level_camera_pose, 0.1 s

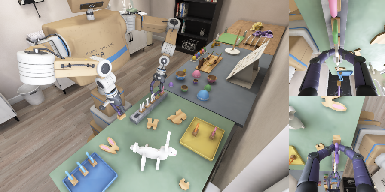R -149 600 552, 10 99 13, -78 0 62, 5, tips 0 -11 146, 0 10 147. L 53 684 797, -27 92 -29, 76 2 -65, 5, tips 0 11 146, 0 -11 147. Base. Camera 1547, -2 66 75, 100 2 0
R463650388510599513422500562005t500500500i500500500 L513671449473592471576502435005t500500500i500500500 B500500500

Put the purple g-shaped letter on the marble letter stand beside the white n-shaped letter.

R464650390510599513422500562000t500505498i500493497 L513671449473592470576502436000t500497499i500505498
